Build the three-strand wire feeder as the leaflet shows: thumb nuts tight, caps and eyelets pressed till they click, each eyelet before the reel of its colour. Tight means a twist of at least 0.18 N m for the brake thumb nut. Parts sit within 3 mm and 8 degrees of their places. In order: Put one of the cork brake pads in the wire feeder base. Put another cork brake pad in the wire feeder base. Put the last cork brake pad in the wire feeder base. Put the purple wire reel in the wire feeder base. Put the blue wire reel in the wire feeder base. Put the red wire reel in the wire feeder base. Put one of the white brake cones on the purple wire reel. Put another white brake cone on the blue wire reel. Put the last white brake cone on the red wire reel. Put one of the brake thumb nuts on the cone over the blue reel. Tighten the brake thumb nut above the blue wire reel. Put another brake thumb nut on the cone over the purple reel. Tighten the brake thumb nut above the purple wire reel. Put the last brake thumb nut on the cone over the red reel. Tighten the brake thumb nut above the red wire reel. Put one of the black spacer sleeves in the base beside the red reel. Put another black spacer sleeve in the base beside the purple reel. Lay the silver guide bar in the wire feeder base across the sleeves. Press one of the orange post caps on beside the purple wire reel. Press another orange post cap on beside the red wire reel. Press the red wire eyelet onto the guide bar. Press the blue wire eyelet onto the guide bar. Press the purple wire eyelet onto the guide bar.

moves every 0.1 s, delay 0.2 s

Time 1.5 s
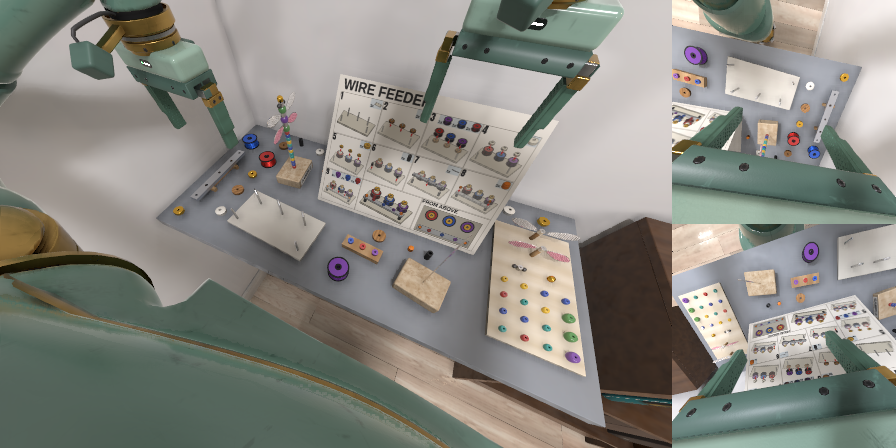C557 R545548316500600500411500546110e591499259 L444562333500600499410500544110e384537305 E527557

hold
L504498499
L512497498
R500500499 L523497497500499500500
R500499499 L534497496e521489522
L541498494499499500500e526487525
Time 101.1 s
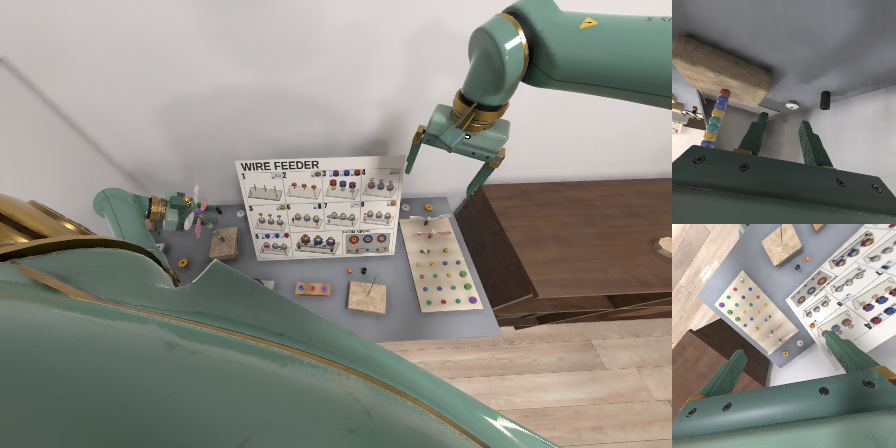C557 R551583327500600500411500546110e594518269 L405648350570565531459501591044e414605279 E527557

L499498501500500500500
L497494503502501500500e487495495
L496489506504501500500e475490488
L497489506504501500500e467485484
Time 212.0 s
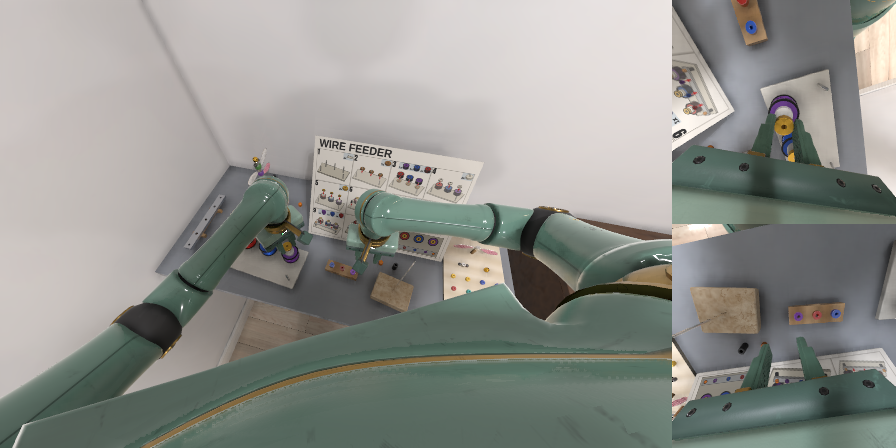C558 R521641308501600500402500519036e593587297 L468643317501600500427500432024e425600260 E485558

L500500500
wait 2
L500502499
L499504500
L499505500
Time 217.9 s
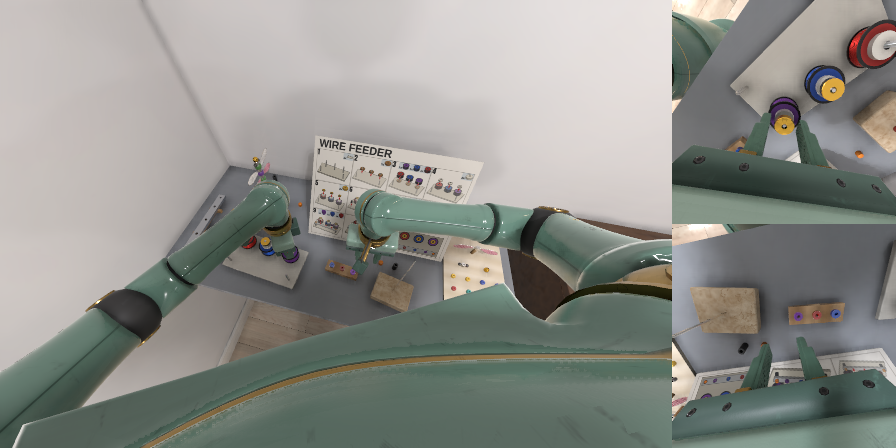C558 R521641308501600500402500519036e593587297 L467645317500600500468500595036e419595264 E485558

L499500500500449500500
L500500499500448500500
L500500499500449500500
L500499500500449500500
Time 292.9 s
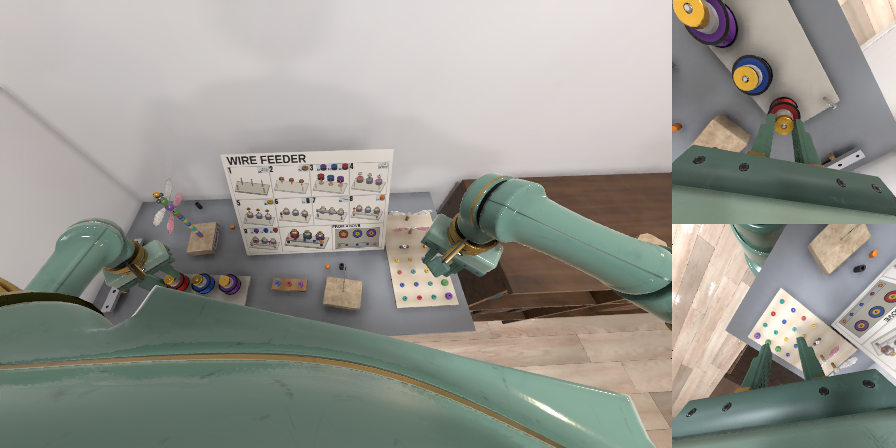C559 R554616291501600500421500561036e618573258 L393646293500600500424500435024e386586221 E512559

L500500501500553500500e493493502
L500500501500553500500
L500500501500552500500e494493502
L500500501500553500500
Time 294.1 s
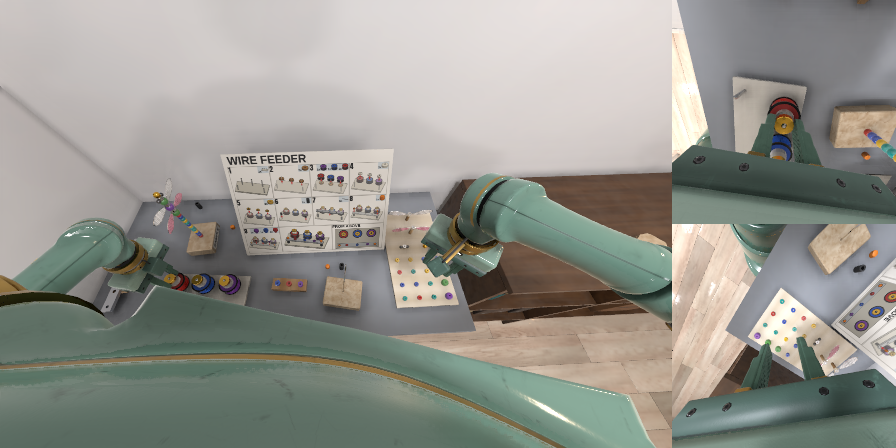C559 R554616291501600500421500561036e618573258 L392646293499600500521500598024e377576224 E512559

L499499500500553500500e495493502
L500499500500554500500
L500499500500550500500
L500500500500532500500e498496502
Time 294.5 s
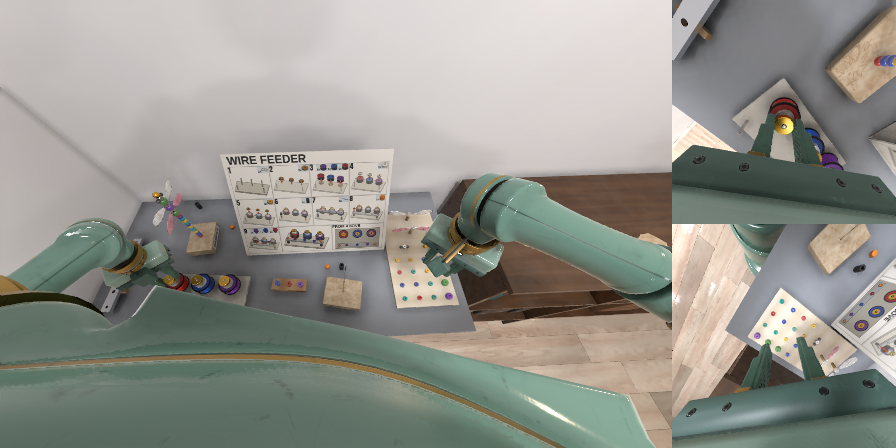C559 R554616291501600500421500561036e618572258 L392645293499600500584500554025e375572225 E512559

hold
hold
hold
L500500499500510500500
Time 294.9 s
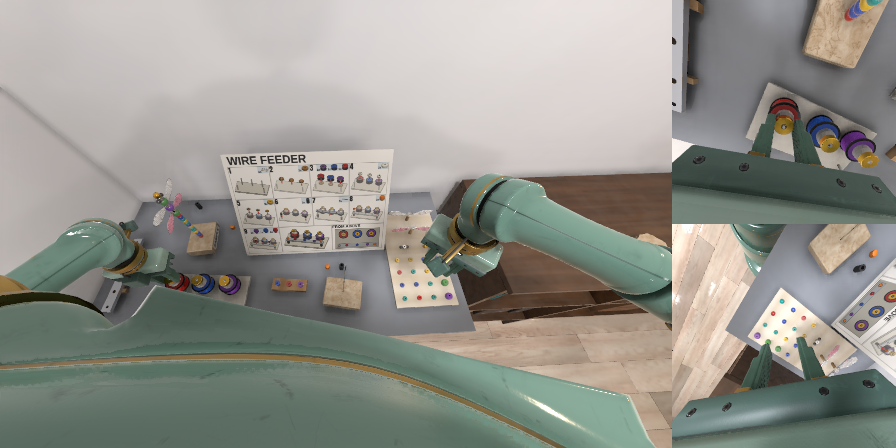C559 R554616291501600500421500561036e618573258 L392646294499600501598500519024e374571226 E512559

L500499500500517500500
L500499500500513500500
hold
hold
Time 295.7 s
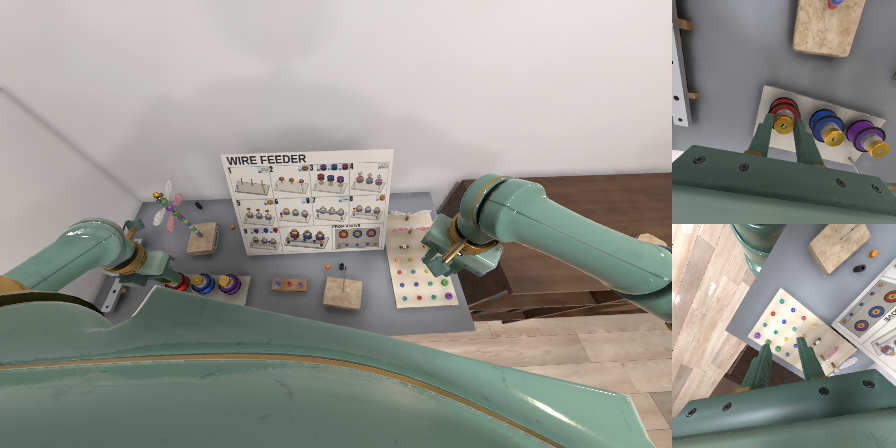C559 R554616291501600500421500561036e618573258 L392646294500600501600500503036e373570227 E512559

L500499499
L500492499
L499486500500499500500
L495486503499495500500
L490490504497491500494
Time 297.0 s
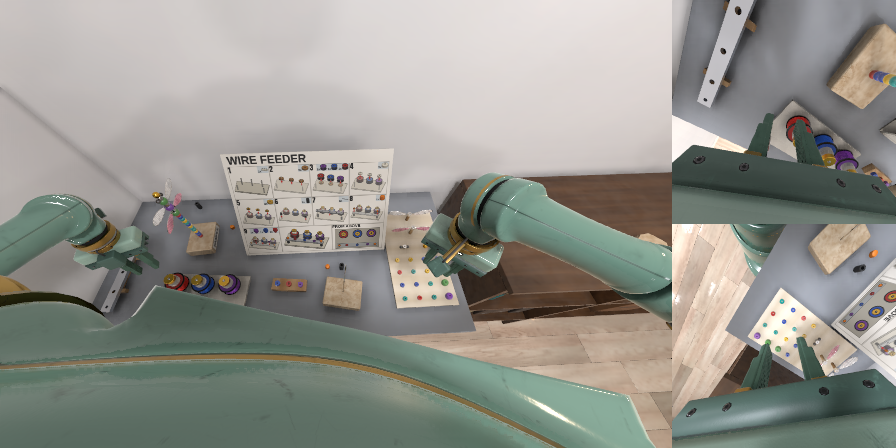C559 R554616291501600500421500561036e618572258 L378640300505599490589500545030e369564236 E512559

L489501516496482497500
L491501517497482497500
L492501518497482497500
L493501519497482497500
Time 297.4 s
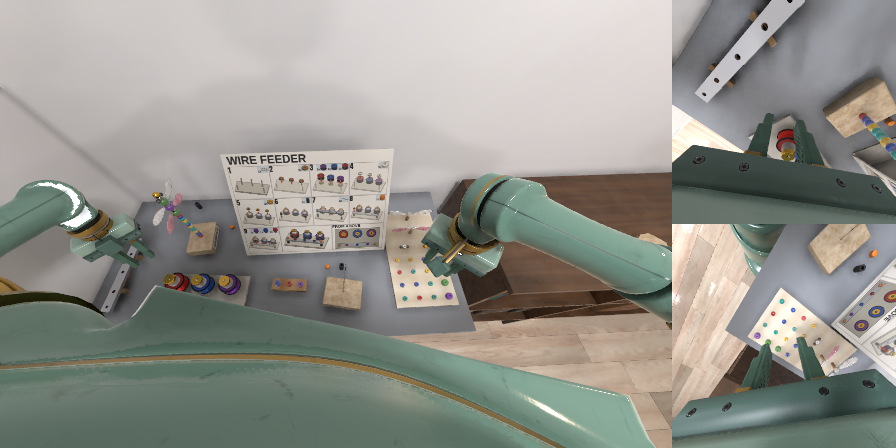C559 R554616291501600500421500561036e618572258 L373641306513598486573500568030e368562245 E512559

L494500521498482497500
L496500522498482496500
L497500524498482496500
L498501525498482496500
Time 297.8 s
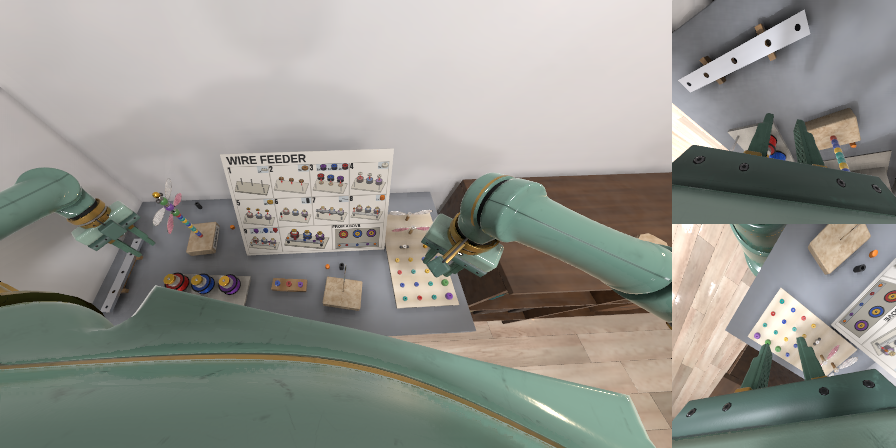C559 R554616291501600500421500561036e618572258 L370642315521597486552501586030e368560255 E512559

L500501524499482496500
L501501524499481496500
L501501524499481496500
L502501524500482495500
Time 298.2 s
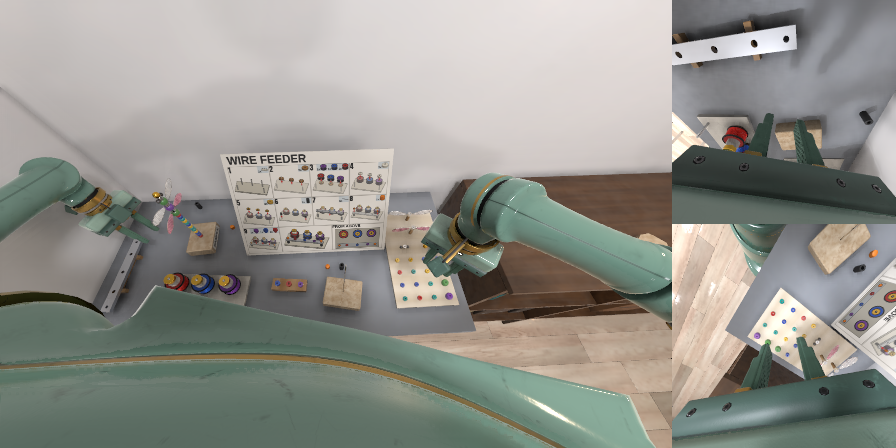C559 R554616291501600500421500561036e618572258 L369642325531595491526501597030e371565264 E512559

L502501524501482495500
L503501523500482496500
L504501523500482496500
L505501523501482496500
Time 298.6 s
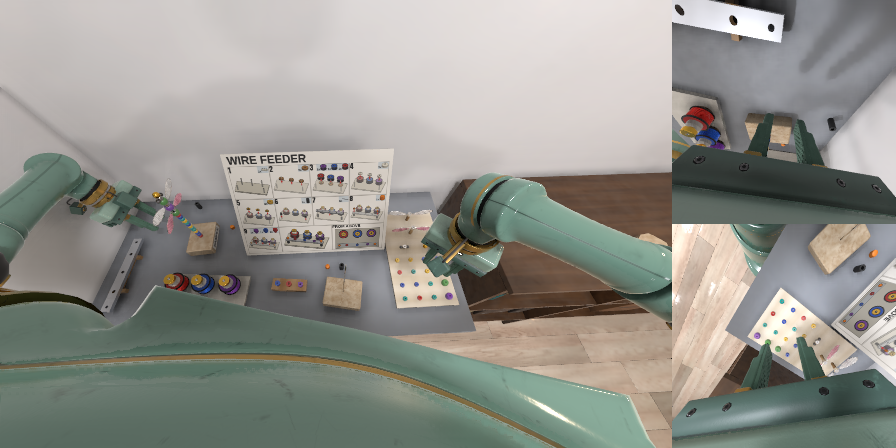C559 R554616291501600500421500561036e618572258 L370643335540592500498501600030e376570272 E512559

L507501522502481496500
L509501521502481496500
L509501519502482496500
L510502519502482496500
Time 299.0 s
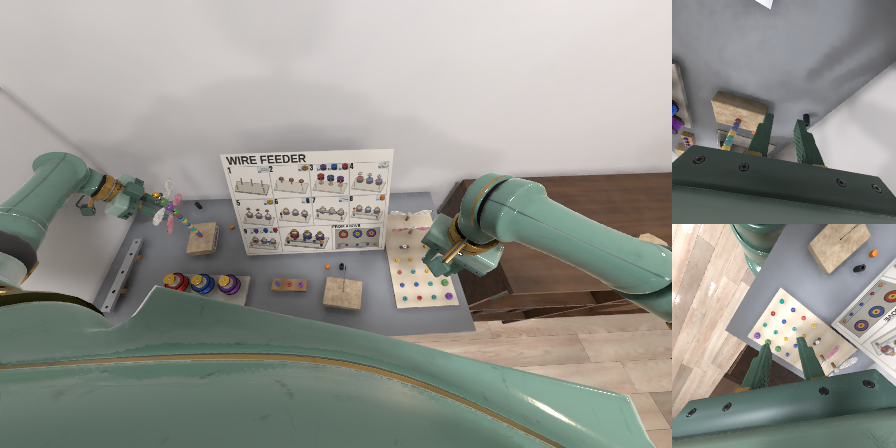C559 R554616291501600500421500561036e618572258 L373644345544589513471501596030e380573277 E512559

L512504519502482496500
L513505519503482496500
L513509519503482496500
L513513519503483497500
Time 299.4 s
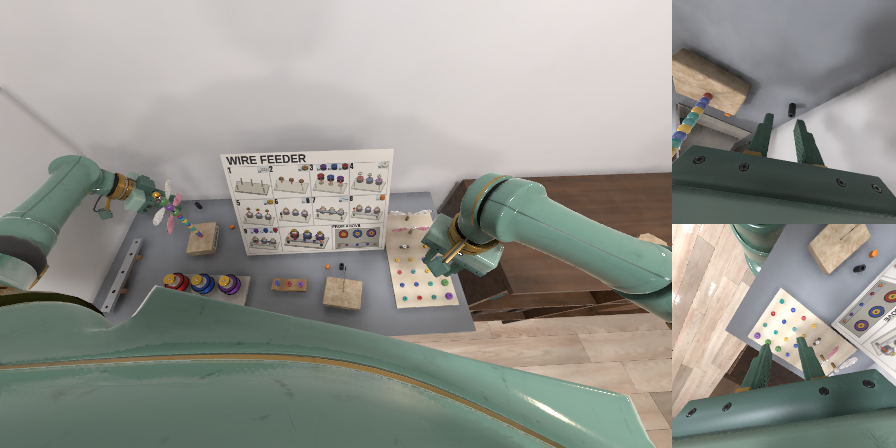C559 R554616291501600500421500561036e618572258 L378645354544586527446501584030e381576276 E512559

L510512515503488498500
L507510510502493499500
L503505505
L501502501501499500500
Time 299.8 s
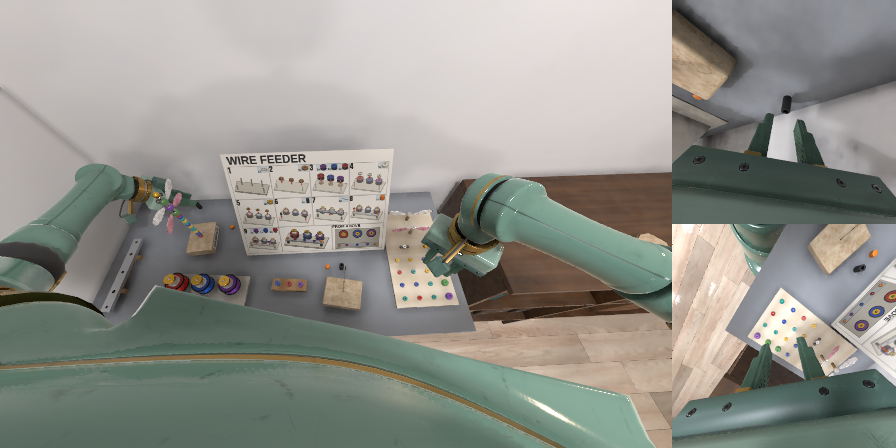C559 R554616291501600500421500561036e618572258 L383650361541582539429501571030e384580275 E512559

hold
L500499499500500500500
L500499500
hold
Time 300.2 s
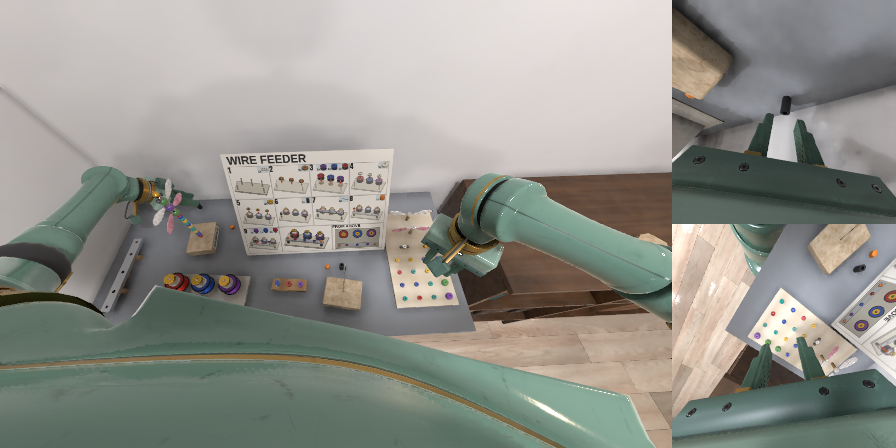C559 R554616291501600500421500561036e618572258 L383651361540582541428501569030e385581276 E512559

L500501500
L500506499
L500511499
L501512500
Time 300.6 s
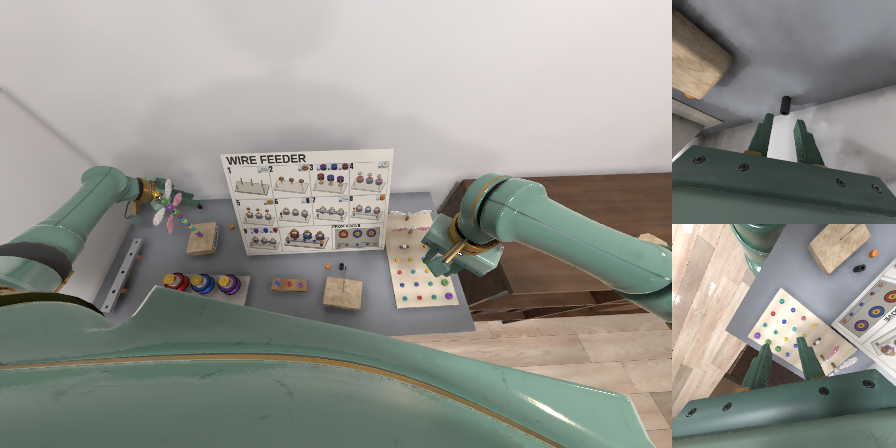C559 R554616291501600500421500561036e618572258 L383652362540582541428501569030e385581276 E512559

L501510500
L500505500
L500502499
hold
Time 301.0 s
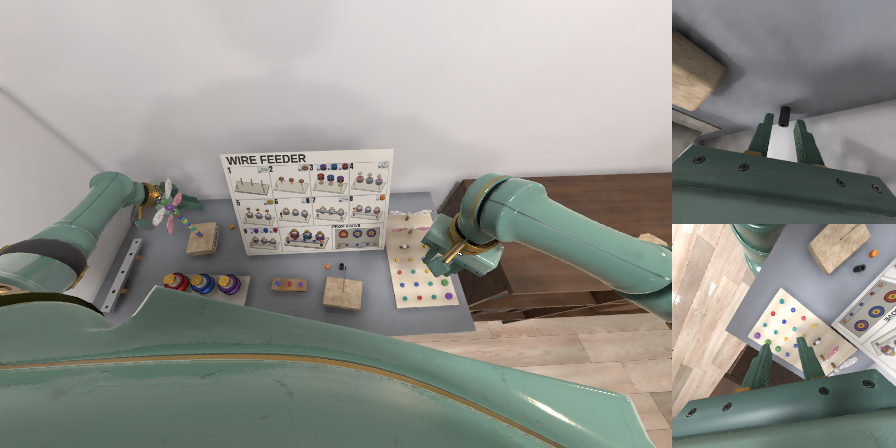C559 R554616291501600500421500561036e618572258 L384656361540582540428501569030e388583278 E512559

hold
hold
L499500500500500500470
hold
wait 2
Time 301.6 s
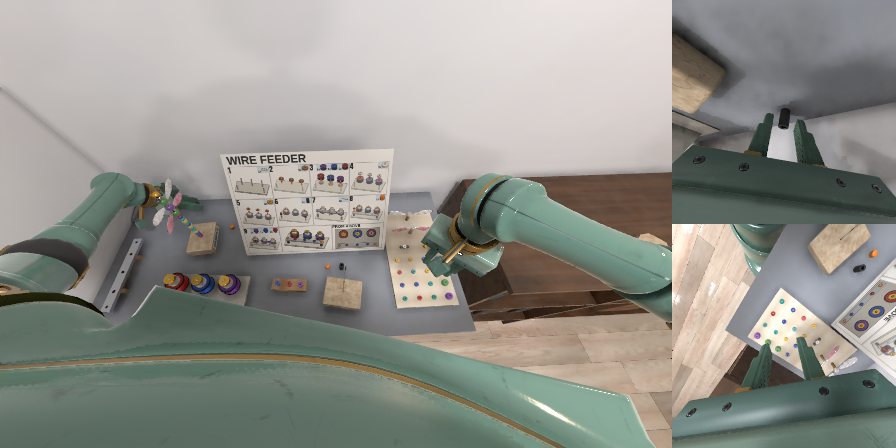C559 R554616291501600500421500561036e618572258 L383657361540582541428501569022e389583279 E512559

L500496499
L499491498500501500500
L497486492500505500500
L495482482500511500500
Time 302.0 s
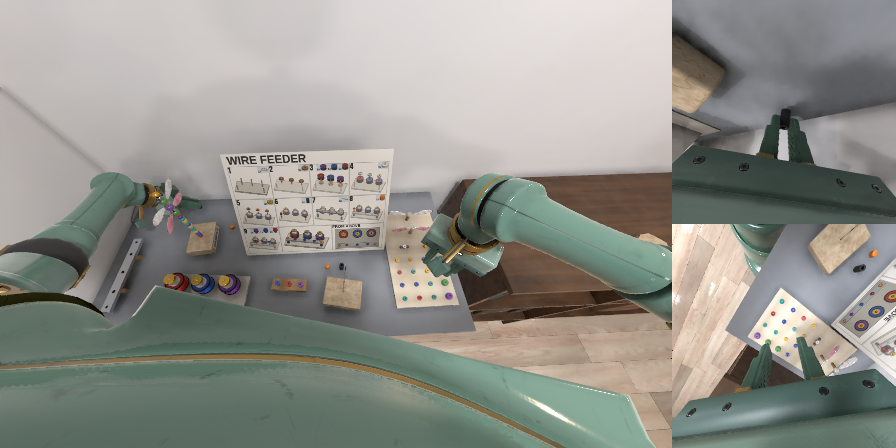C559 R554616291501600500421500561036e618572258 L383656361540582540428501569013e388583278 E512559

L495482472500516500500
L497485464500518499500
L499489470500515499500
L501494485
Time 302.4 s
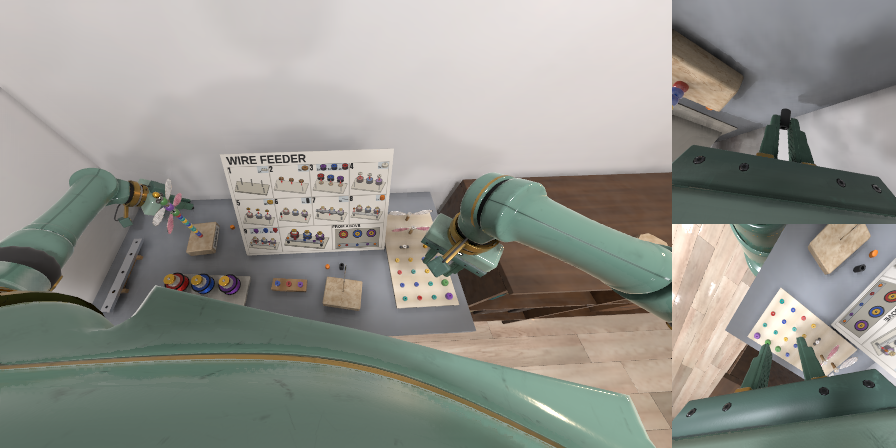C559 R554616291501600500421500561036e618572258 L381650354545583534439500579013e383580272 E512559

L501499496
hold
hold
hold
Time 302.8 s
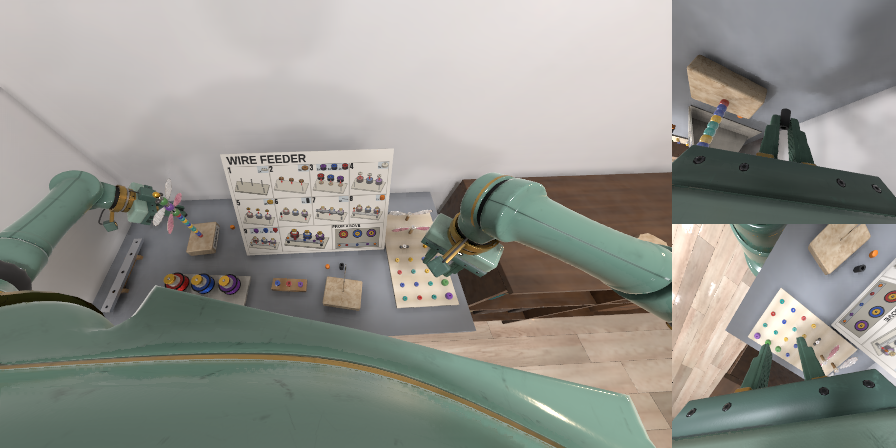C559 R554616291501600500421500561036e618572258 L381647346549582528450501586013e379578268 E512559

L502497480500508500500
L503495461500516500500
L503494453500519500500
L504494453500520499500
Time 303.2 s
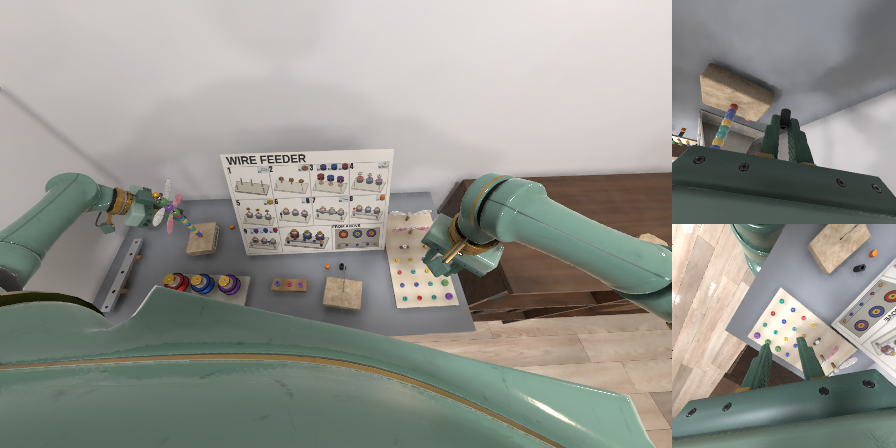C559 R554616291501600500421500561036e618572258 L382646341551582524457500590013e378577265 E512559

L504494453499520499500
L503495454499519499500
L504496453499519500500
L505496451500520500500
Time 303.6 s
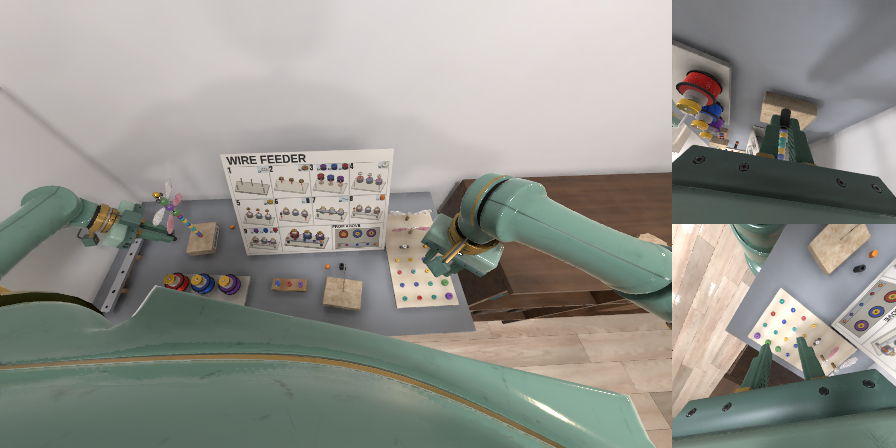C559 R554616291501600500421500561036e618572258 L383644321556582509483500599013e372571254 E512559

L504496451500520499500
L503496451499520499500
L503496452499519500500
L504496452499519500500
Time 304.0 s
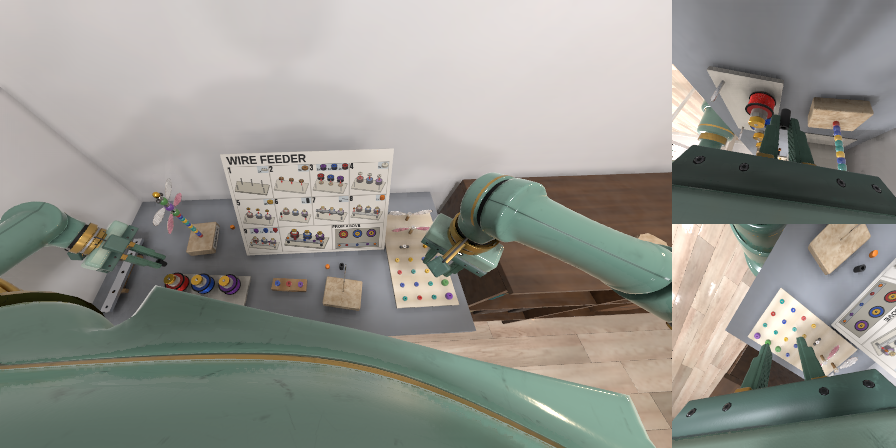C559 R554616291501600500421500561036e618572258 L384642301556582493512500599013e370567243 E512559

L503498456499518499500
L503499462499517499500e505502479
L503501473499513500500e506506485
L503503484500509500500e503502492
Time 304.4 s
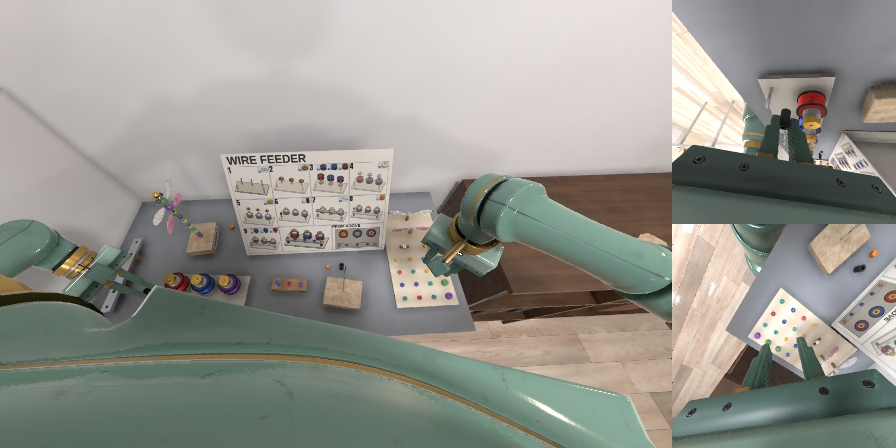C559 R554616291501600500421500561036e618572258 L385641282552582478538500592013e370564232 E512559

L502502493e501501498
hold
hold
L500501499
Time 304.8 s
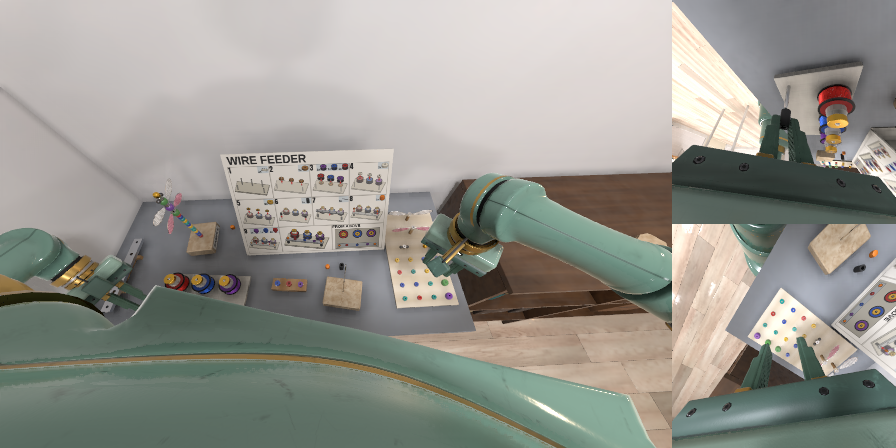C559 R554616291501600500421500561036e618573258 L386642276550582472548500588013e371566227 E512559

L500502499
L499503499
L499503500
L500502500
L501502500
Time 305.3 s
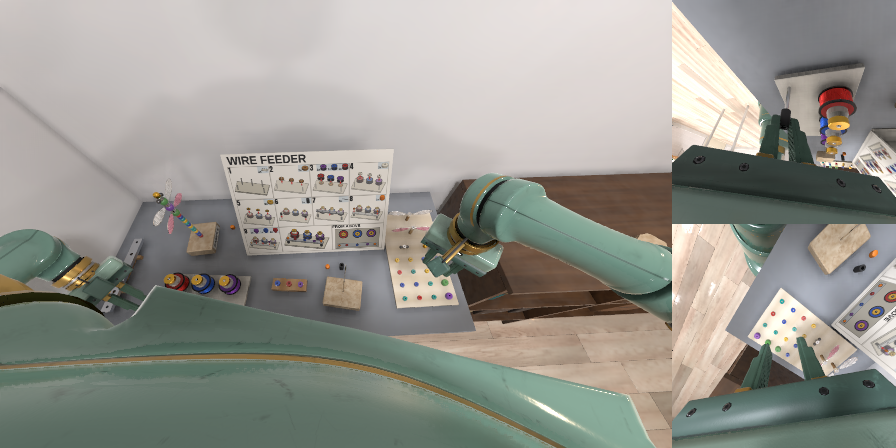C559 R554616291501600500421500561036e618573258 L386643276550582472548500588013e372567227 E512559

hold
L500500500
hold
hold
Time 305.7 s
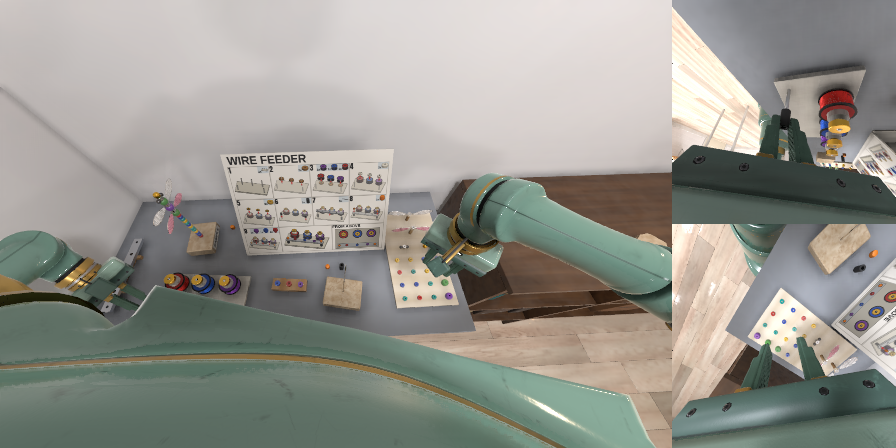C559 R554616291501600500421500561036e618573258 L386644276550582472548500588013e372567227 E512559

L500504499
L499509499
L499515500
L499519500
L499518499
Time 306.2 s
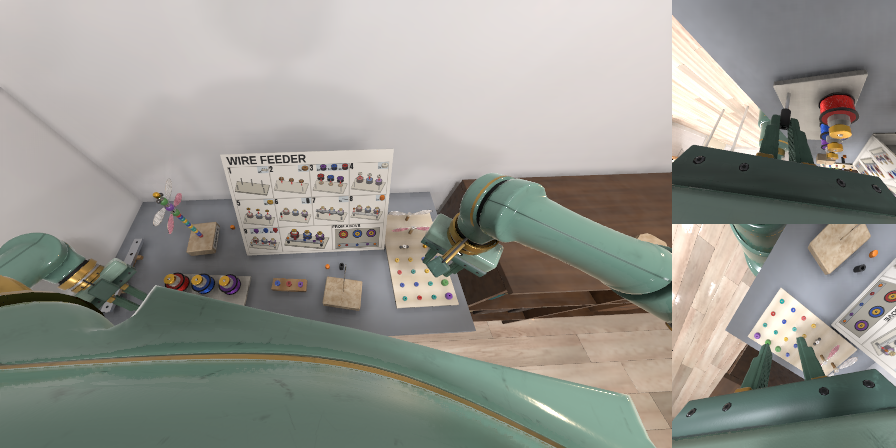C559 R554616291501600500421500561036e618573258 L386647276550582472548500588013e372568228 E512559

L499513499500500501500
L499508499
L499504499500500500514
L499502499500501501511
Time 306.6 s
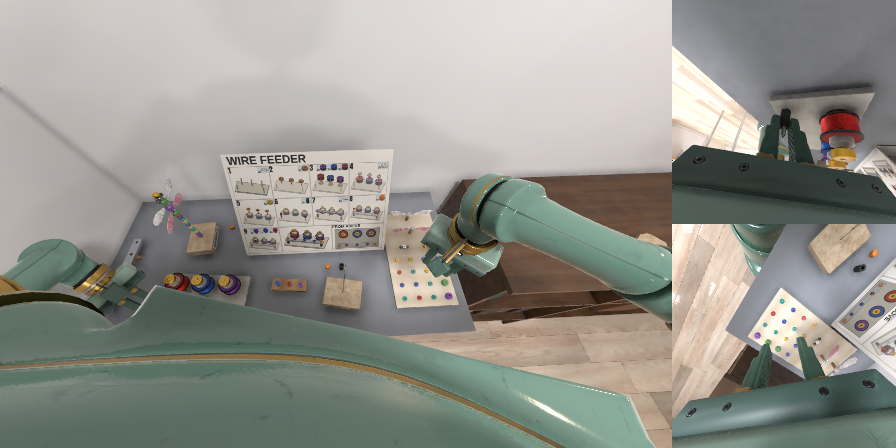C559 R554616291501600500421500561036e618573258 L386653276550582472548501588013e374573230 E512559

hold
L501499500500500500500
hold
L500499500
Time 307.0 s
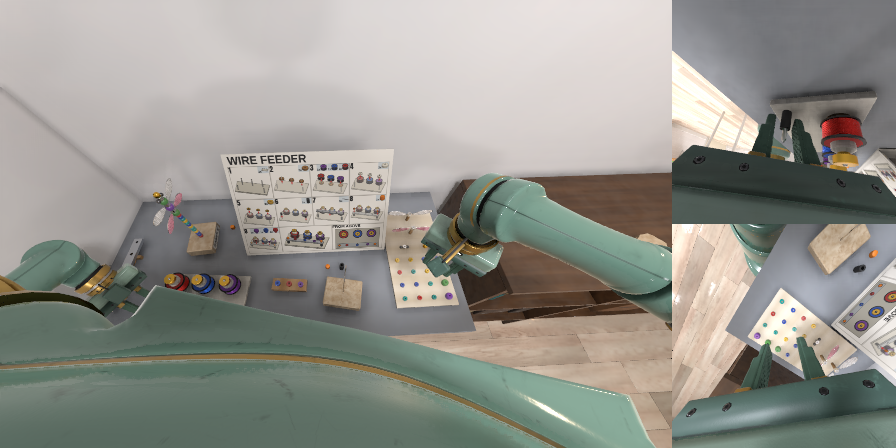C559 R554616291501600500421500561036e618573258 L386654276549582472549501587024e374574230 E512559

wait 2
L500491500
L500482500
L499481501
L501483503500501500506
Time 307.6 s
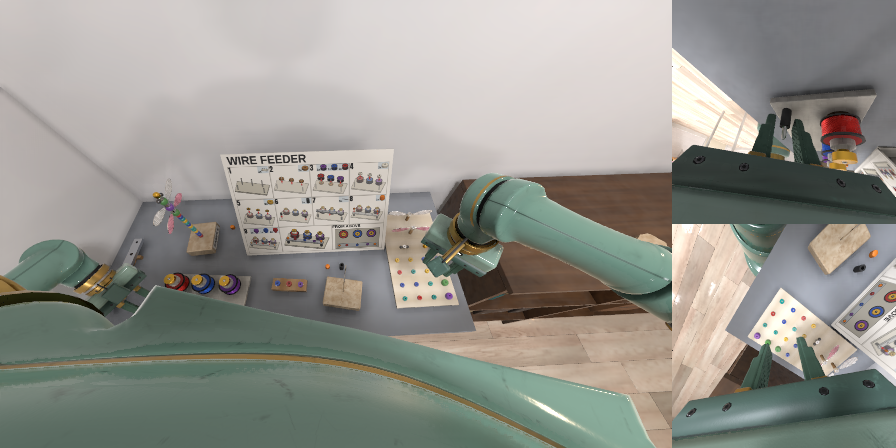C559 R554616291501600500421500561036e618573258 L386653276550582472548501588024e374572229 E512559

L509484505501502502500
L519485506502502504500
L534487505503503505500
L545490503504505505500
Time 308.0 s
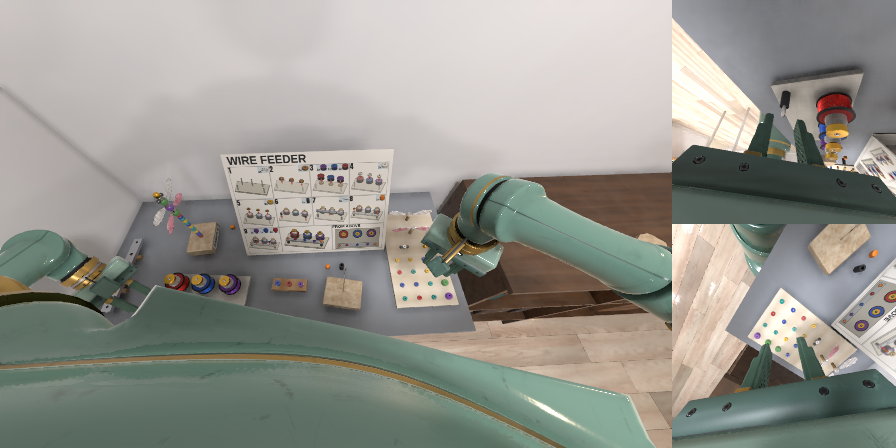C559 R554616291501600500421500561036e618573258 L387645277548583472550501587030e372567228 E512559

L550492503504505505500
L551494503504505506500e501506506
L551496503504505506500
L553497504504504505500
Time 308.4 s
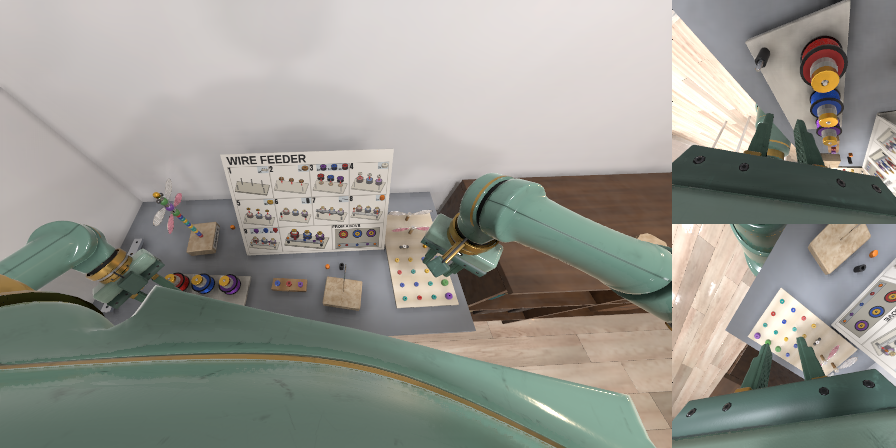C559 R554616291501600500421500561036e618573258 L405640279539588474555501584030e372566227 E512559

L553499503504504505500e501513527
L552501502505505505500e507521529
L551504502505505504500e514529529
L550506503504504504500e523538527
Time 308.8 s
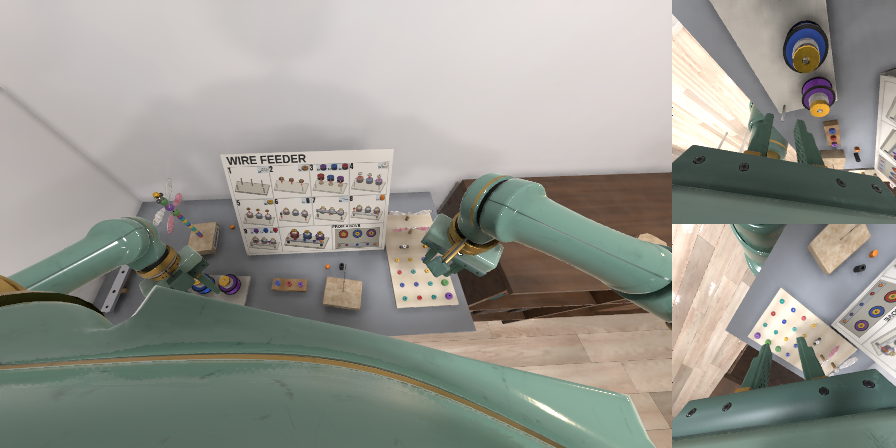C559 R554616291501600500421500561036e618572258 L428639280528593476561502580030e372570236 E512559

L550507504504504505500e532545525
L551507506505504505500e539546524
L550507509505504504500e544542525
L549506512505504504500e548536526
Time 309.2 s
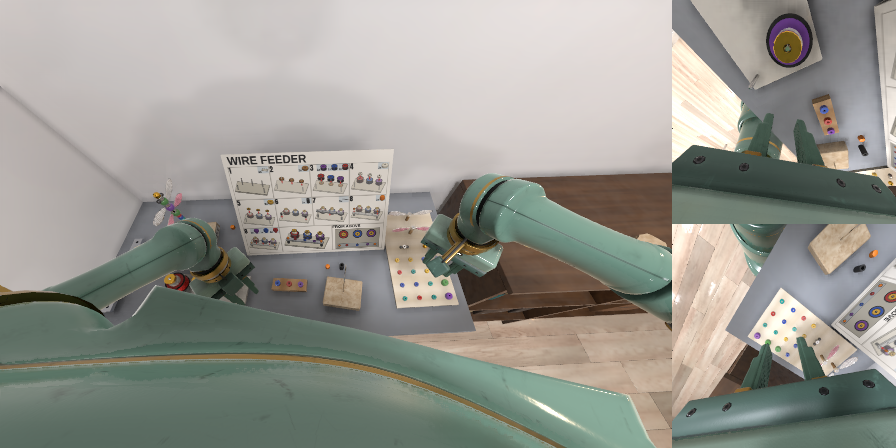C559 R554616291501600500421500561036e618573258 L450642281520596481566502575030e381586248 E512559

L548506517505504504500e551530527
L548505521505504504500e552524528
L546506523505504504500e552518527
L544506525505504504500e550513524
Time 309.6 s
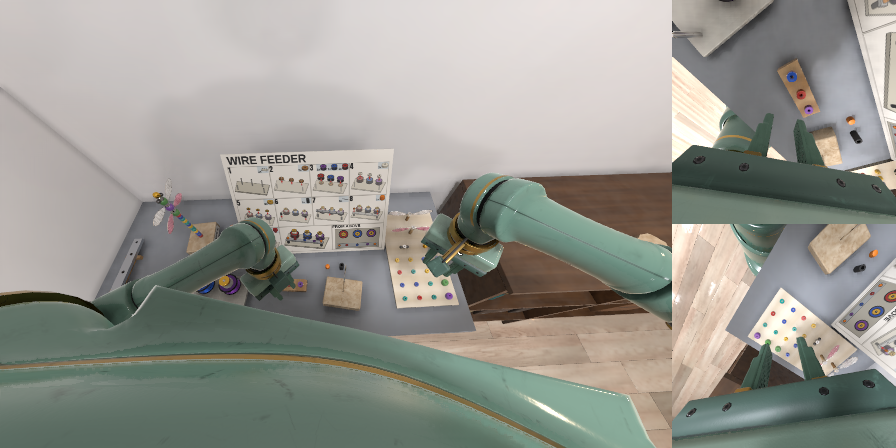C559 R554616291501600500421501561036e618572258 L471645287512598487570501571030e402602260 E512559

L542506526505504504500e549508522
L540506526505504504500
L535507523505504503500
L527508519504503502500
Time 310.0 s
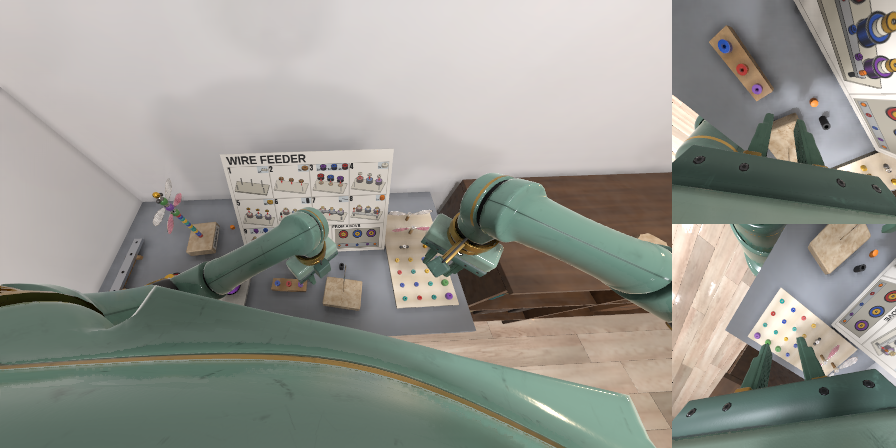C559 R554616291501600500421500561036e618572258 L491648297504600493575501567030e425608271 E512559

L516508512503502501500
L508507507503501501500
L502504503
hold
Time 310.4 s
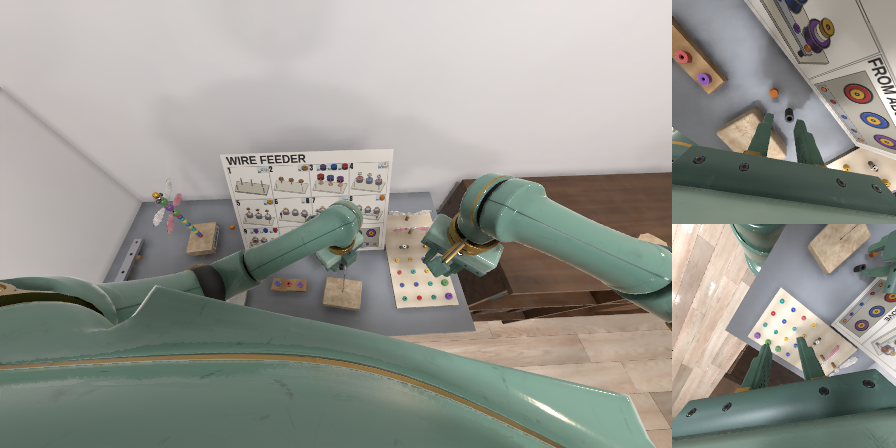C559 R554616291501600500421500561036e618572258 L503651306500600499578501563030e438608277 E512559

hold
hold
L501507500
L502513500
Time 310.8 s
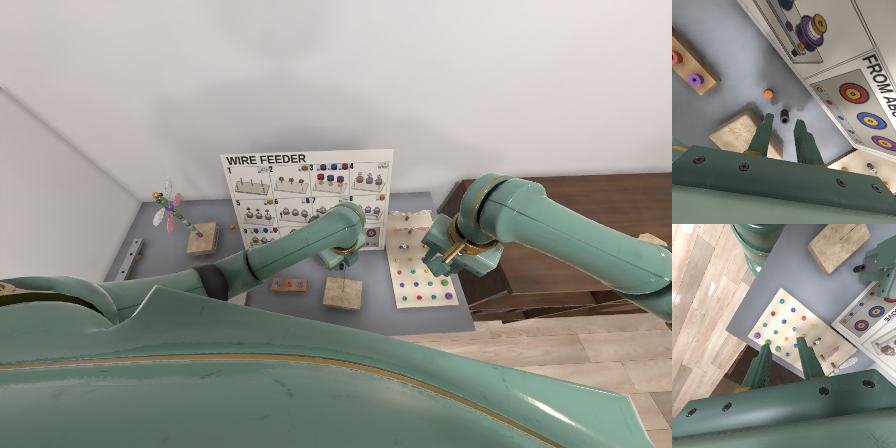C559 R554616291501600500421500561036e618572258 L504652307499600500578501563030e439608277 E512559

L501513500
L500511500
L499507500
L500503500
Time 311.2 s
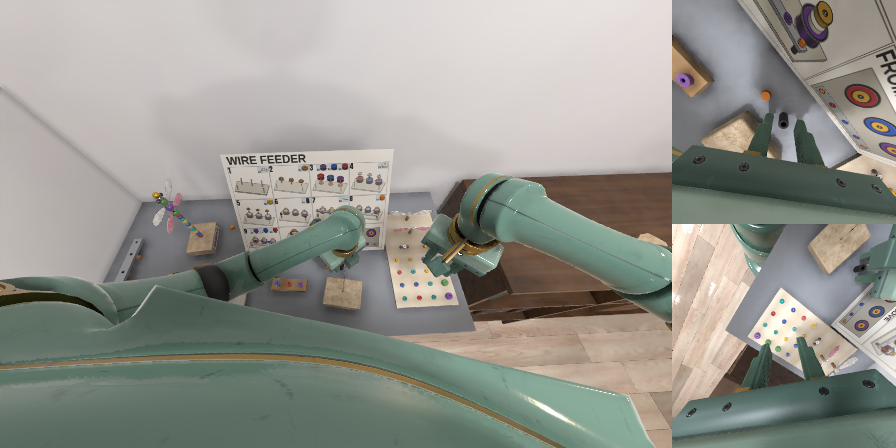C559 R554616291501600500421500561036e618572258 L504656307499600500578501563030e439608277 E512559

hold
L500500499
L500500499500500500470
hold
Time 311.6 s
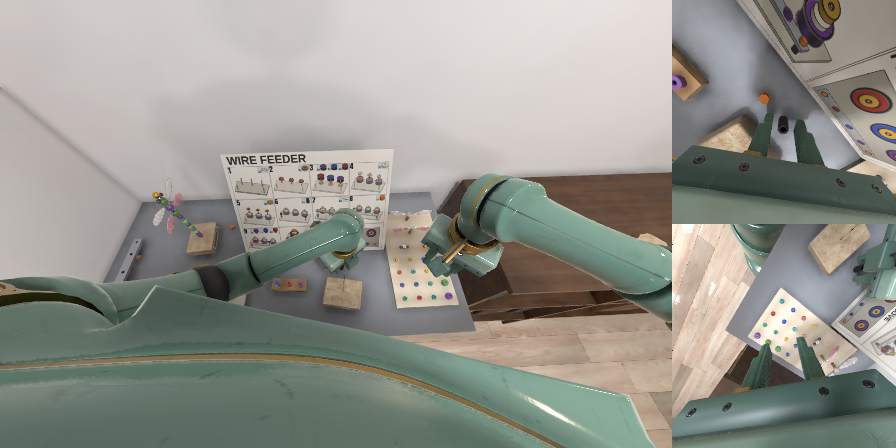C559 R554616291501600500421500561036e618572258 L504658307499600500578501563030e439608277 E512559

L500499500
hold
L500498500
L499492499
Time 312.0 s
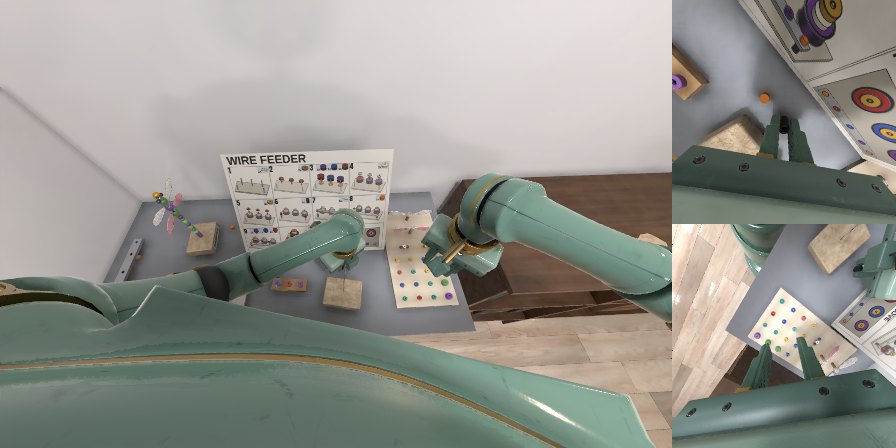C559 R554616291501600500421500561036e618572258 L504658307499600500578501563013e439608277 E512559

L497486498
L490483495
L481482491
L469483486500501500500e472502489
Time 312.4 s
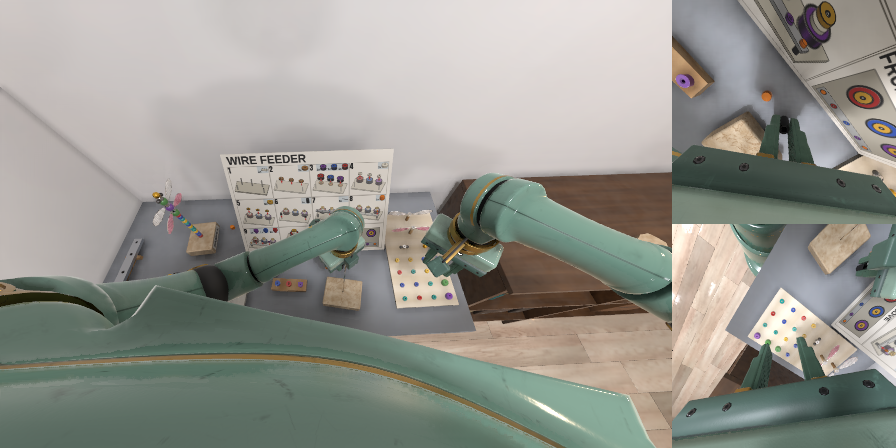C559 R554616291501600500421500561036e618572258 L504655306499600500578500563013e439608277 E512559

L460485482e463500485
L457485480
L458485481
L462488484
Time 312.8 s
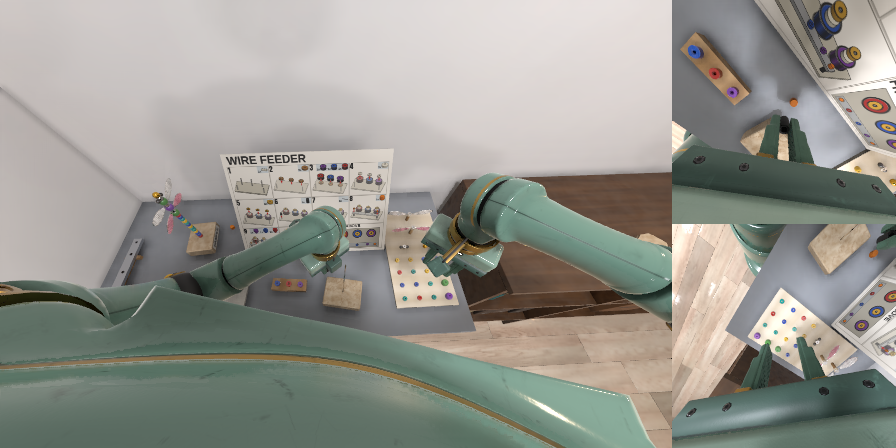C559 R554616291500600500421500561036e618572258 L492647301500600501578499562013e427608272 E512559

L469491487
L478494490
L486496493
L493498497e495499496
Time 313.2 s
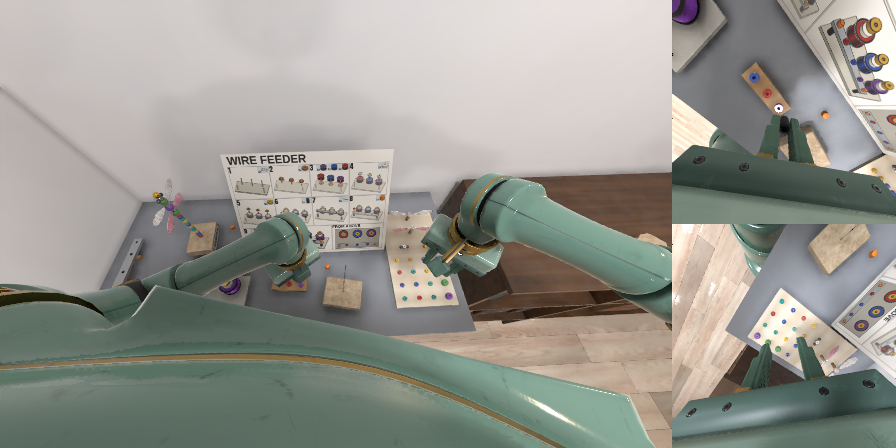C559 R554616291500600500421500561036e618573258 L476642294500600501578499562013e411604268 E512559

L498500499
hold
hold
hold
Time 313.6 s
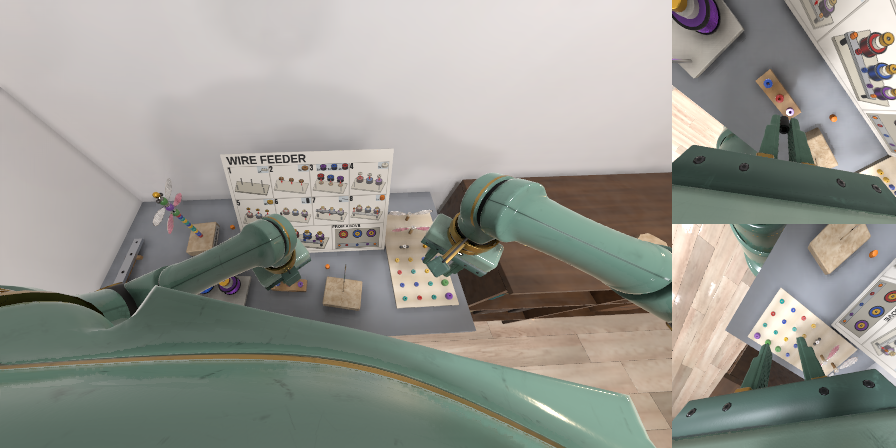C559 R554616291501600500421500561036e618572258 L472641292500600500578500562013e407603266 E512559

R500500500
R500501500e499499496 L500501500e500495495
Re497497493 Le501491492
Re496495492 L500500499500500500500e501488491
Re496495491 L500500499e501486491
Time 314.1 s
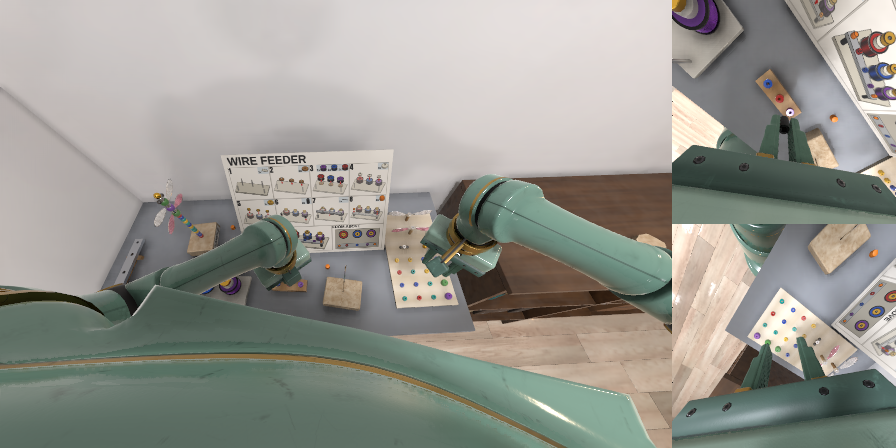C559 R554617291501600500421500561036e618574258 L472643292499600500578500562013e407604266 E512559

Re496494490 Le501484491
Re495493489 Le501483491
Re495492489 Le500482492
Re495491490 Le500482494
